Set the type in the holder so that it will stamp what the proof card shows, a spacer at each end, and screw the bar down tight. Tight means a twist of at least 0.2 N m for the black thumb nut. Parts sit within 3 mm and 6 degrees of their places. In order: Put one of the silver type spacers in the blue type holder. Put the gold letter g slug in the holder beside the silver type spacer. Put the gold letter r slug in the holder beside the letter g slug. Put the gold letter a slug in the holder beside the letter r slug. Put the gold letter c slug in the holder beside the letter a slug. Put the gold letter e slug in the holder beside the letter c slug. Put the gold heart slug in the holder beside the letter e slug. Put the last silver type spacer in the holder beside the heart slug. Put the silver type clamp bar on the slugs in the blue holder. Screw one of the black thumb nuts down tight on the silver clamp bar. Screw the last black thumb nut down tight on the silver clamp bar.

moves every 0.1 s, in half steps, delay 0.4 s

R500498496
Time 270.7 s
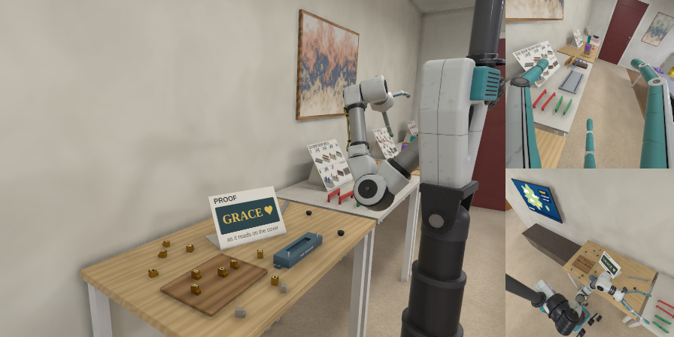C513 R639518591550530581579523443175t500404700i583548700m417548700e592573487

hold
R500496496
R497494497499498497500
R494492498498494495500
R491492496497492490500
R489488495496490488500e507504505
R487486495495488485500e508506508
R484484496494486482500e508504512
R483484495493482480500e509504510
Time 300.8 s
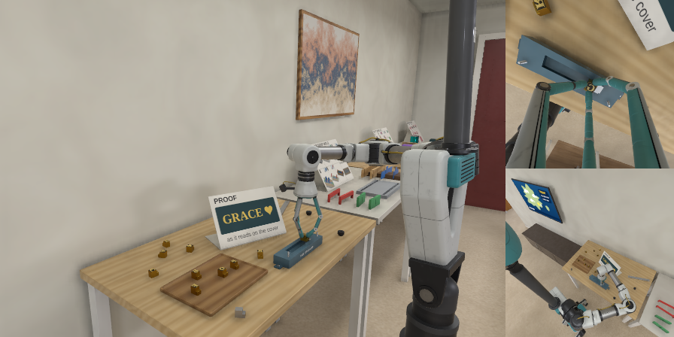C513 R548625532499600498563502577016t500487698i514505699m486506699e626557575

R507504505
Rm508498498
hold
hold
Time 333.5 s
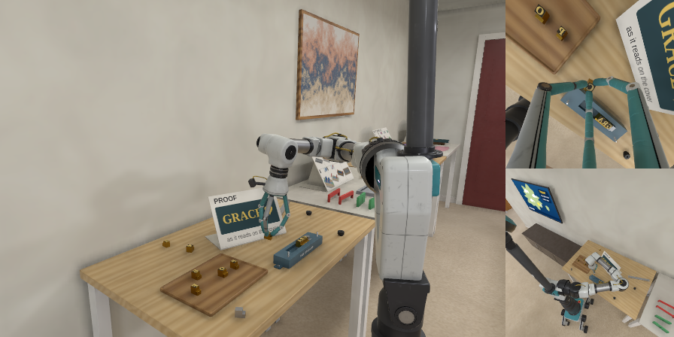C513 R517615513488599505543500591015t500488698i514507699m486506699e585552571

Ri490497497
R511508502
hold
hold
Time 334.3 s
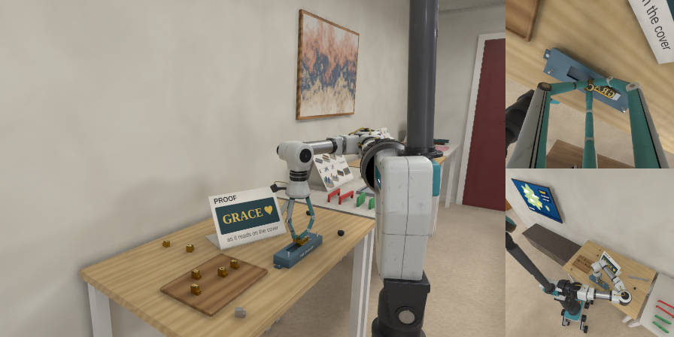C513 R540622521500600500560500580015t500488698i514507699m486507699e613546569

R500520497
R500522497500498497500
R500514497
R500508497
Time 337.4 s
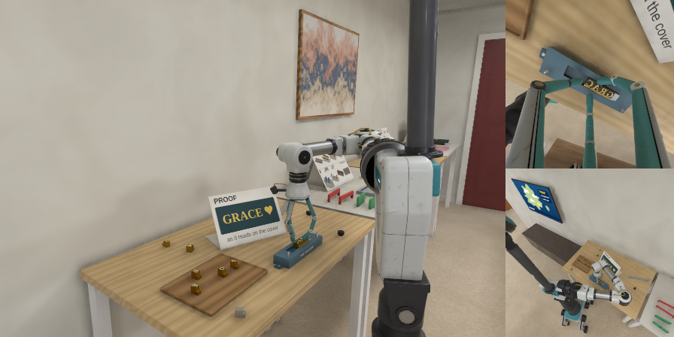C513 R540623522502600500560499580034t500477699i520512699m479512700e613546569

R361488441505588536500
R360494440500596543500
R360496443491602544500
R358498444480608540500
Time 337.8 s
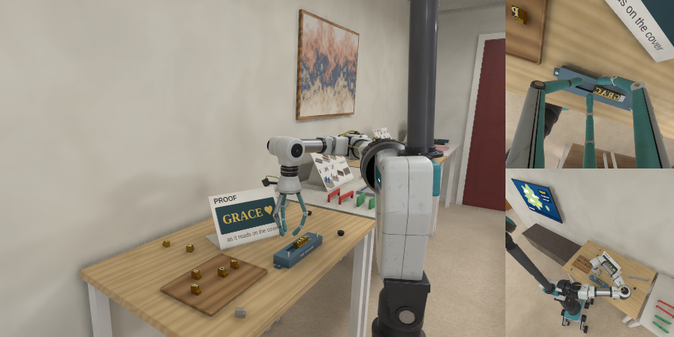C513 R529616518498600501577501564035t500477699i520512699m479512700e599550571

R358498447471610534500
R358498447465612526500e395528463
R357498452461612522500
R354498469460612517500
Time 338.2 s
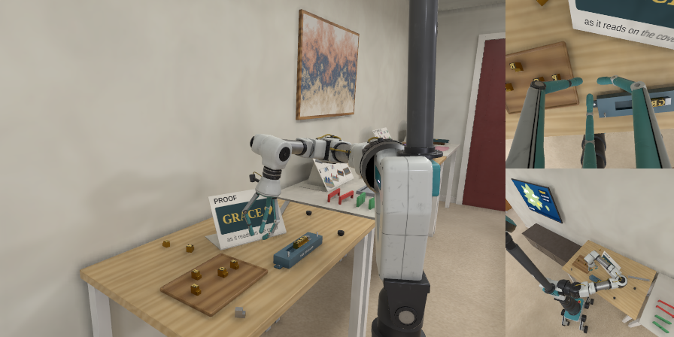C513 R503615509480598508597519516035t500477699i520512699m479512700e575553570

R353498490461612514500
R356498521460612507500
R359496548463612500500
R369496578467610490500
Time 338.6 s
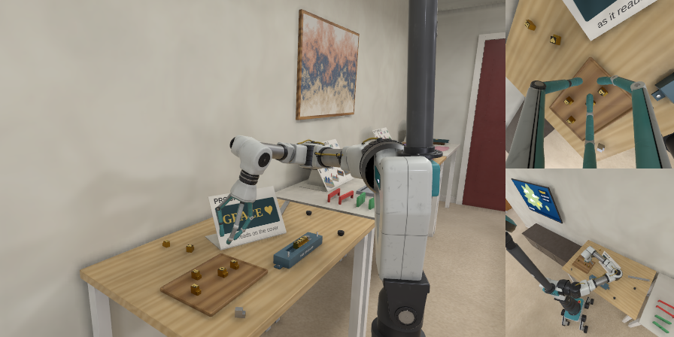C513 R478615501469595507582531451035t500477699i520512699m479512700e556558563

R379496598471606482500
R391498604475596476500
R402498603479586476500
R417506592485574476500
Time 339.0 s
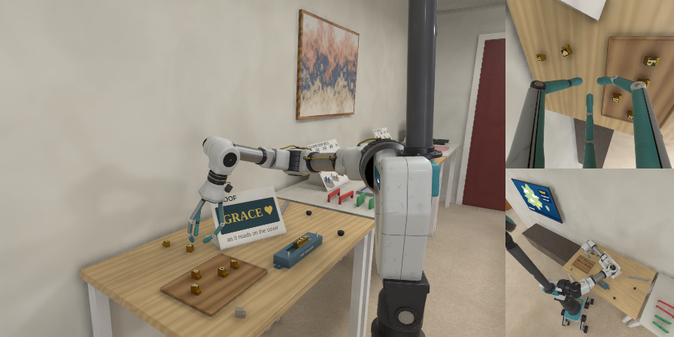C513 R453615502469595506533517407035t500477699i520512699m479512700e542563555

R430516580490560480500
R438526571494550485500
R452538559496542488500
R465554544500536493500
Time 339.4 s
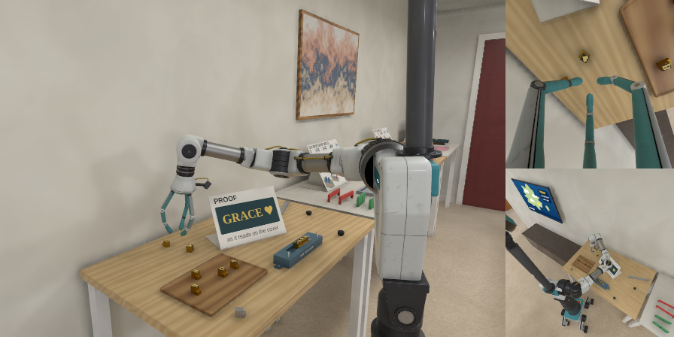C513 R435616519486599504477500403035t500477699i520512699m479512700e528561545

R480556527502526496500
R492540513
hold
R502502499501502502500
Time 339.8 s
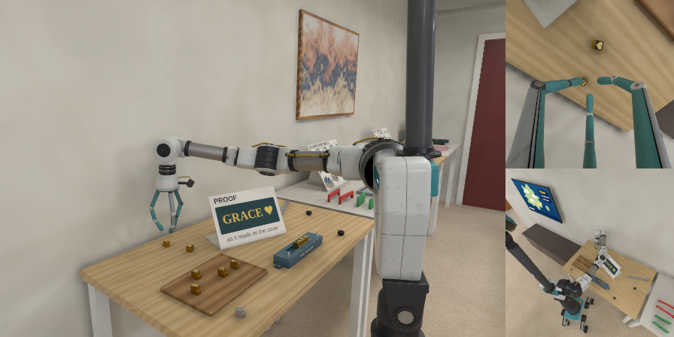C513 R424620532498600500446499416035t500477699i520512699m479512700e515556531

R503498498
hold
hold
hold
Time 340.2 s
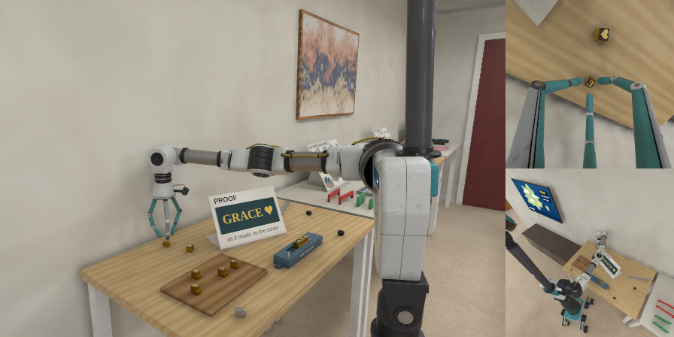C513 R421628536500600500437500422035t500477699i520512699m479512700e511555524

R505496496
R505494496
hold
hold
hold
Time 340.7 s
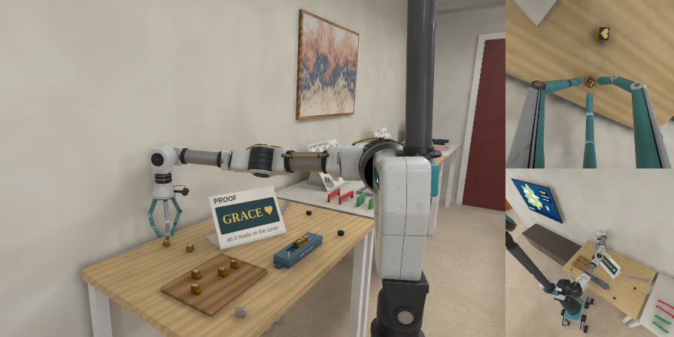C513 R421628536500600500437500423035t500477699i520512699m479512700e511556524

hold
R506506498500504500500
R507514500500506500500
R507520500500506500500
R504518499
R503518498
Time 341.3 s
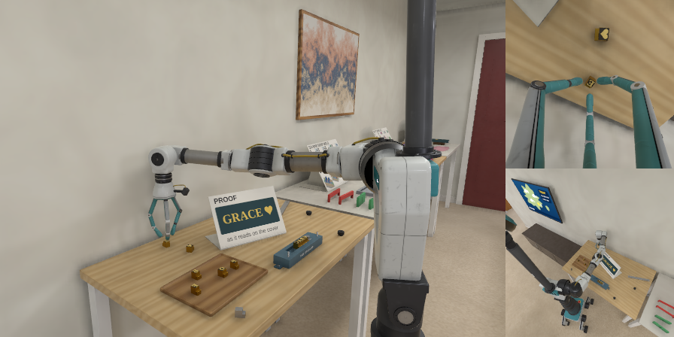C513 R421628536500600500437500423035t500477699i520512699m479512700e511556525

R505516496
R505510496
hold
hold
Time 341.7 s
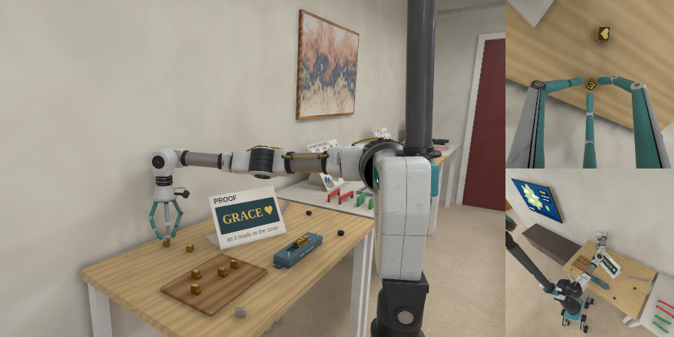C513 R422631536500600500435500424035t500477699i520512699m479512700e511557525

Rt500502500i498499500m503498500
Rt500507500i493496500m507496500
Rt500501500i499499500m502499500
Rt500505499i494496498m507496498
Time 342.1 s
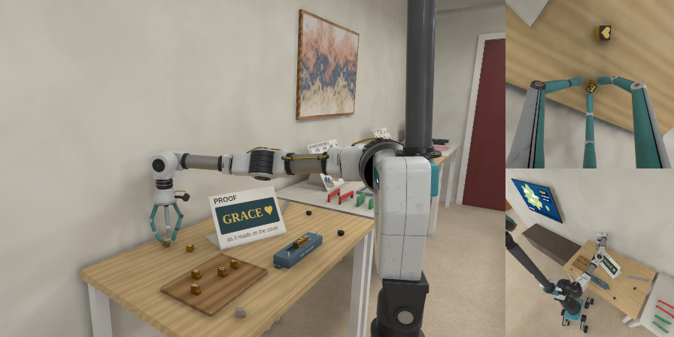C513 R422633536500600500434500424035t500477699i520512699m479512700e512558525

Rt500507498i492495497m509495497
Rm509495497
Ri493497498
hold
hold
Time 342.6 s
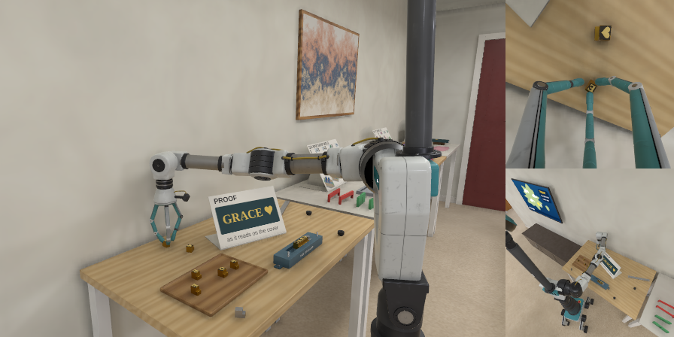C513 R422633536500600500434500424025t500481699i516509699m484509699e512558525

hold
R504464495500496500500
R507434492501490502500
R519414476502478506500
R537418460504466509500
R552428443507456512500
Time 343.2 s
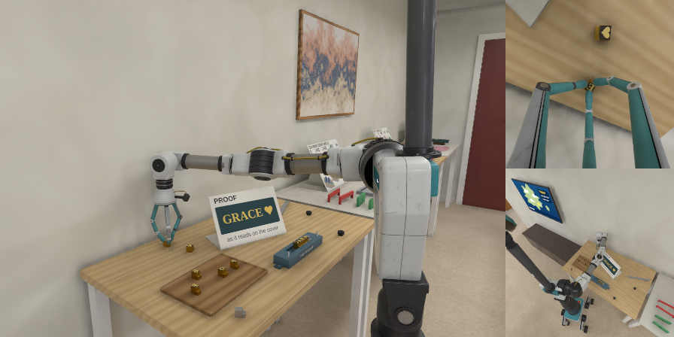C513 R422633536500600500434500424016t500488697i515506698m486506698e512558525

R567448430510448517500
R575466416511440522500
R587482405515428524500
R595490394519416526500
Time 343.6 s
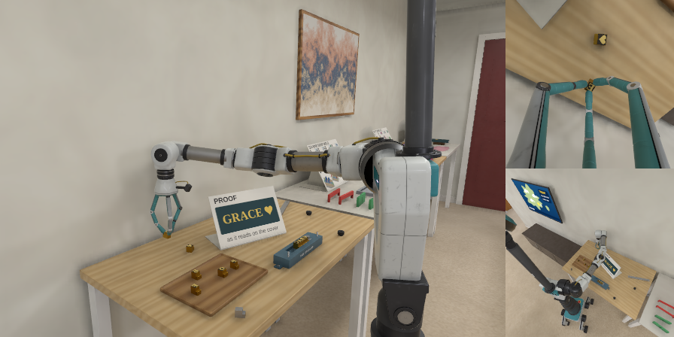C513 R424622533497600501443499418016t500488697i514506698m486506698e516556531

R605496389525406524500
R613500393527400520500
R619500409531396512500
R627500425531394502500
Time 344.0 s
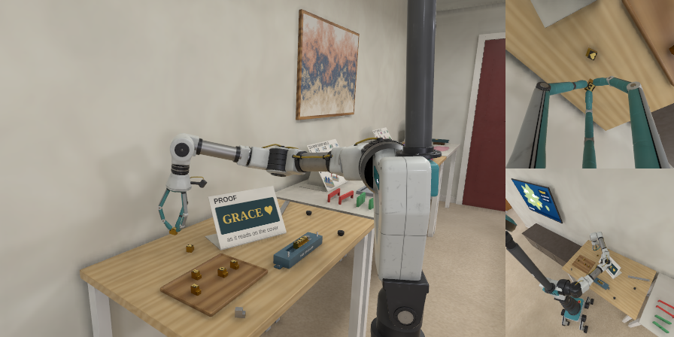C513 R434615521484599506473501404016t500488697i514506698m486506698e529560546

R631498452534394495500
R635498477536394488500
R636498501536394485500e584470545
R633498518538394484500
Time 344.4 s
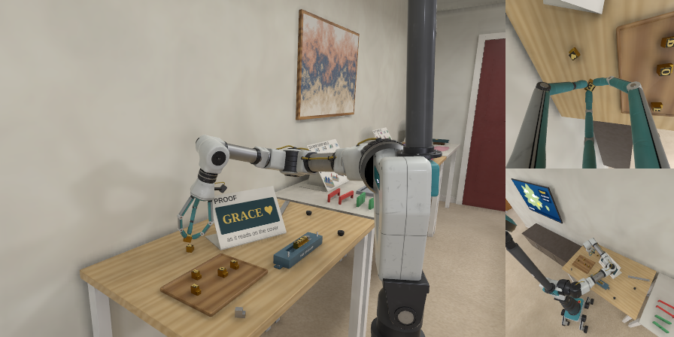C513 R451615504467594508527517405016t500488697i514506698m486506698e541562555

R634496529536396481500
R634496535532396473500
R634496539526396468500
R634496542520396463500
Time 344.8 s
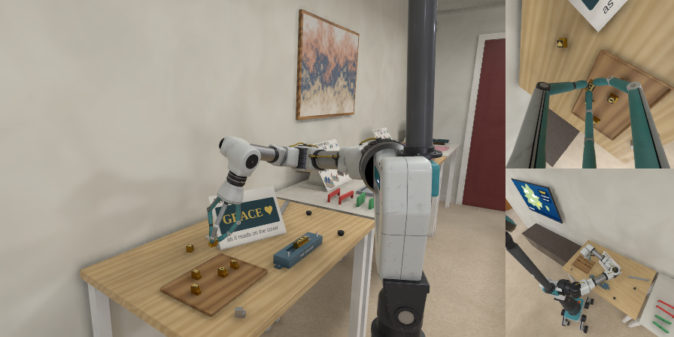C513 R473615499467594507576531443016t500488697i514506698m486506698e553560561

R634496542511400462500
R635498544504404459500
R634502542499414466500
R630508540498424474500
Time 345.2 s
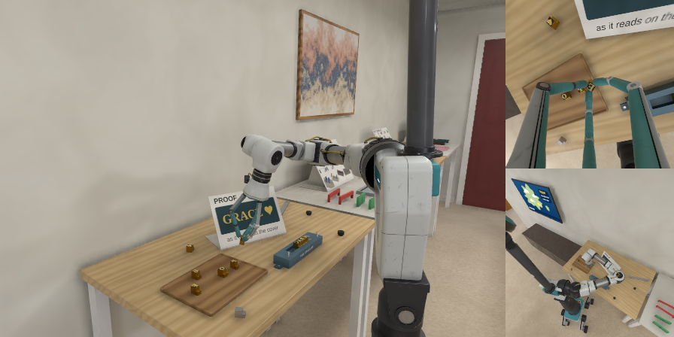C513 R496615505474596507597525503016t500488697i514506698m486506698e569555568

R611520532496440485500
R587536522498454491500
R552536513499470496500
R526524505
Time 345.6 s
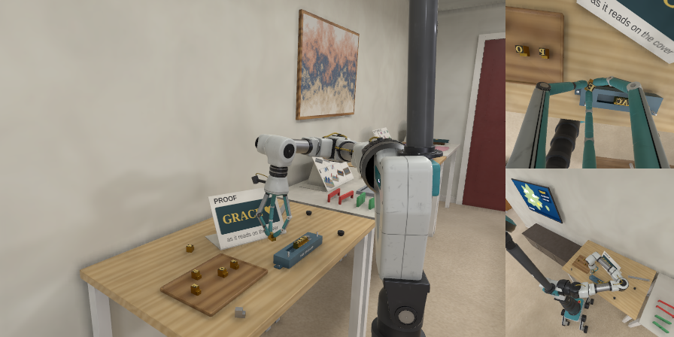C513 R520615512493600503583504556016t500488697i514506698m486506698e588551571

hold
hold
hold
hold
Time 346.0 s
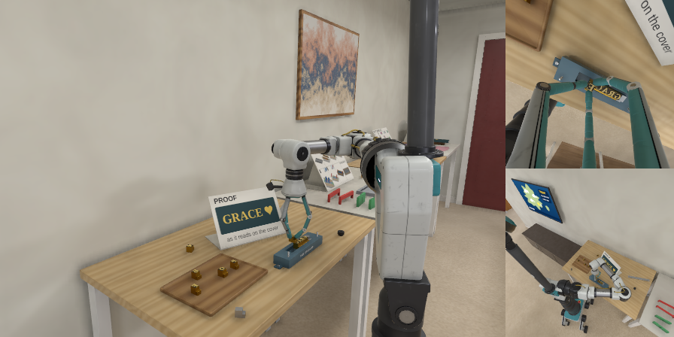C513 R536620517499600500563500578016t500488697i514506698m486506698e606548571

hold
hold
R499498498
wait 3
R500500497
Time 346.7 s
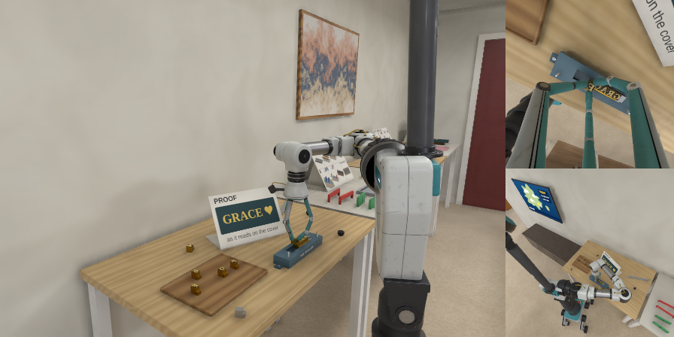C513 R537622517500600500561500580016t500488697i514506698m486506698e608547570

R502508496495500504500
R503518498491498504500
R504518499492498506500
R504514499
R500508497
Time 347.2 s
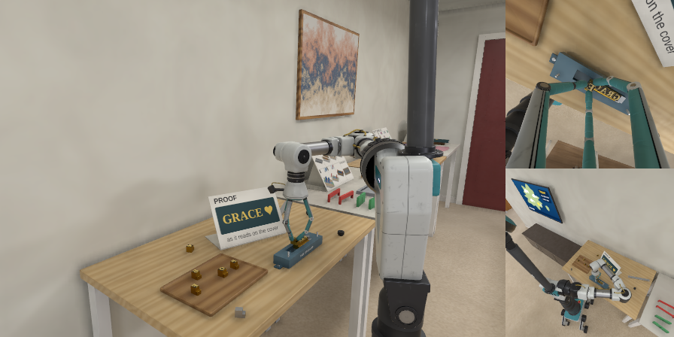C513 R537622517500600500561500580016t500488697i514506698m486506698e608547570

R500506497
R500510497
R502514499
R504512502
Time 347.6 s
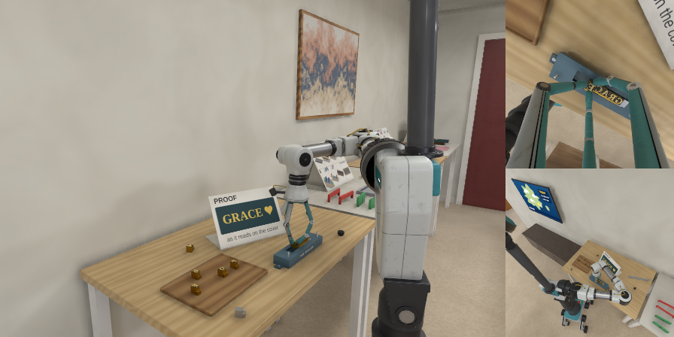C513 R537625517497600496560505580016t500488697i514506698m486506698e612546570

R508506504
hold
hold
hold
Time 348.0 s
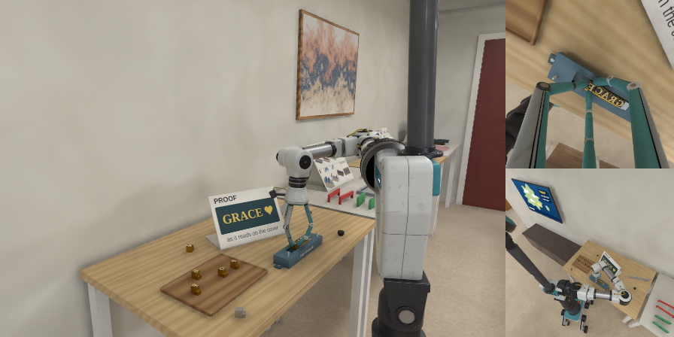C513 R537627517497600496560505580016t500488697i514506698m486506698e612546570

Ri495499499m505499499
R502496499i498500500m502500500
R502494499t500499500i501500500m499500500
R500492497t500498500i501501500m499501500
R500490497t500498500i502501500m498502500
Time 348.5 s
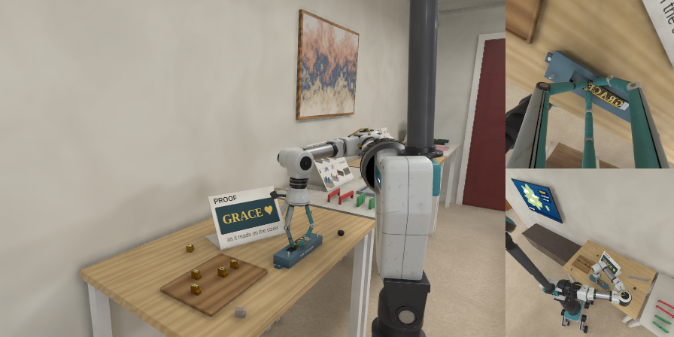C513 R538628518497600496560505580016t500488697i515506698m487505698e614546569

R500486497t500497500i502502500m498502500
R500478497t500495501i503503500m496503500
R502472496t500494501i503504500m496504500
R502476496t500494502i502503501
Rt500496501i501502501m498502501
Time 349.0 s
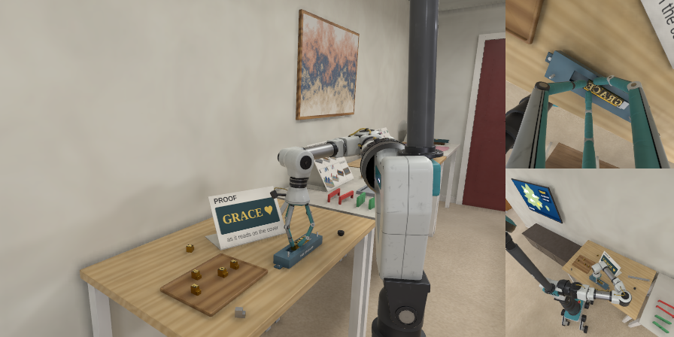C513 R538627518497600496560505580020t500486697i516506698m485506699e614546569

Ri501502501m499501501
Rt500499500
Rt500499500m500501500
hold
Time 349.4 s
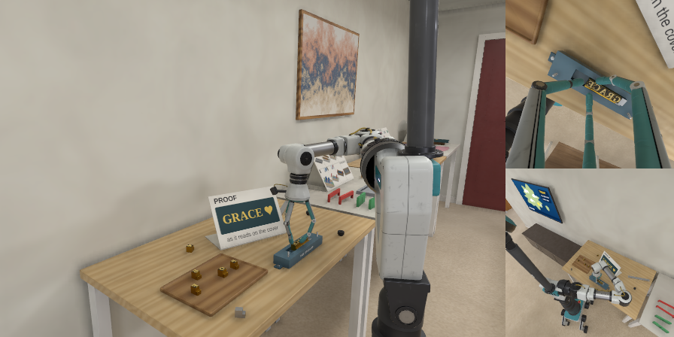C513 R538624518497600496560505580031t500479699i520510699m480510699e614545569

R489484496500496500500
R469460488503486500500
R435448476506472505500
R400454463513458510500
R374470452520444520500e353528507
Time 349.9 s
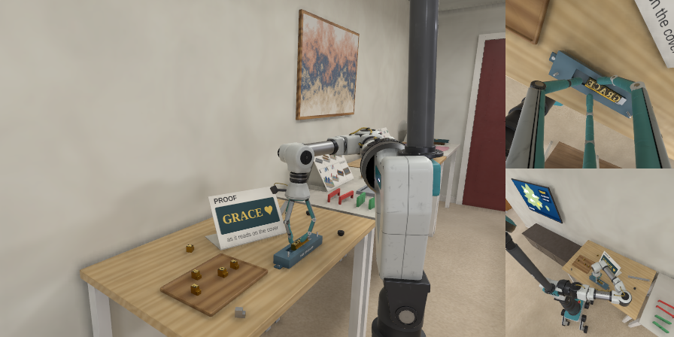C513 R538623518497600496560505580035t500476699i520512700m479512700e614545569

R362484446527434530500e353522497
R359492445530426533500e366514488
R359496445528420531500
R356498448527416522500
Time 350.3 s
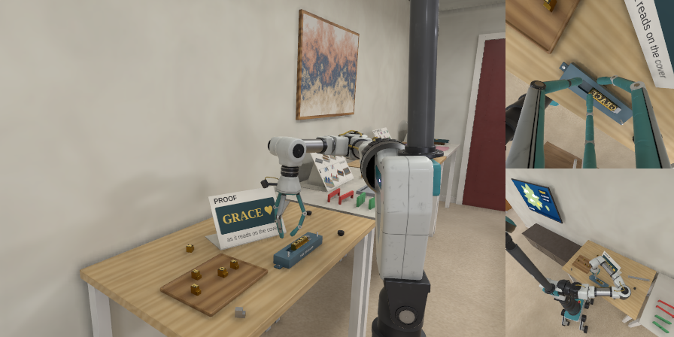C513 R526616515494600499545504589035t500476699i520512700m479512700e602549571

R354498449525412514500
R351498451524412505500
R349498455523410500500
R348496477522412493500
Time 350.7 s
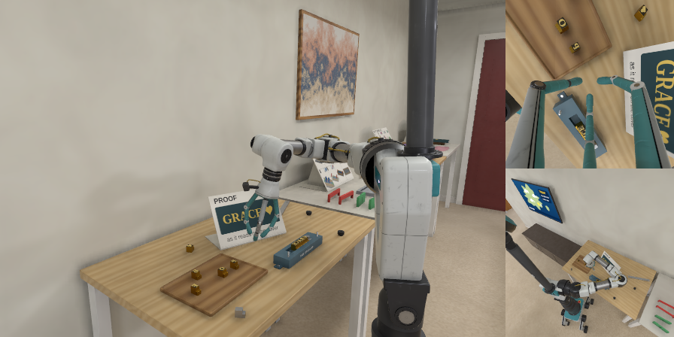C513 R501615507475597508504492600035t500476699i520512700m479512700e576552570

R348496504521414484500
R359496545516416475500
R382498586512420466500
R408510614507426462500
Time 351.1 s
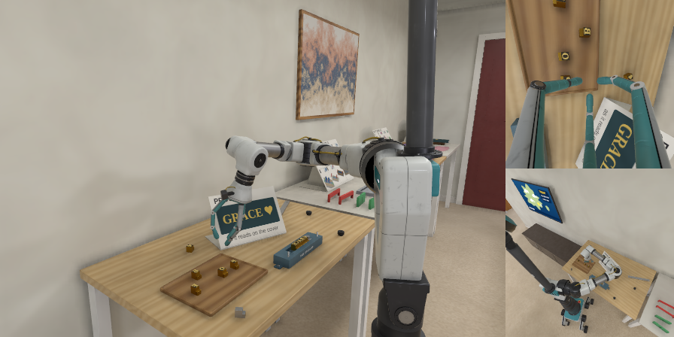C513 R475615499469595507455479587035t500476699i520512700m479512700e555555563

R430532620502434463500
R450554600500446470500
R470572567498460481500
R486566535500474490500
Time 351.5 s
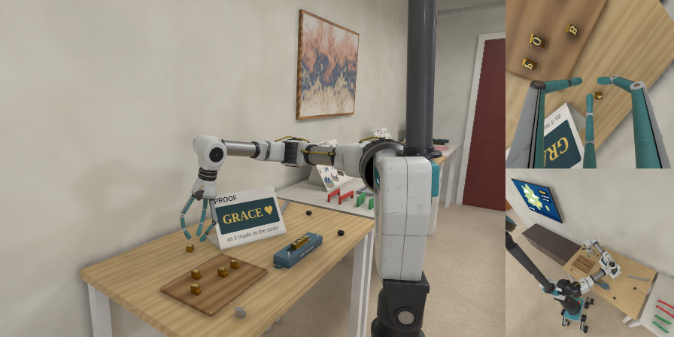C513 R453615508483598503417484554035t500476699i520512700m479512700e540553555

R498542514500486497500
hold
hold
hold
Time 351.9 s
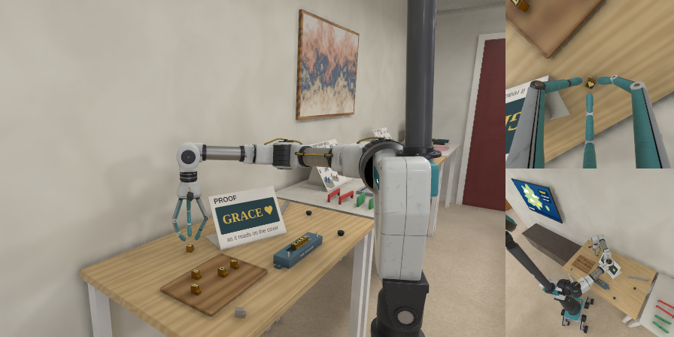C513 R445625523500600499404500526035t500476699i520512700m479512700e532554549

hold
hold
R503506498
R503514498
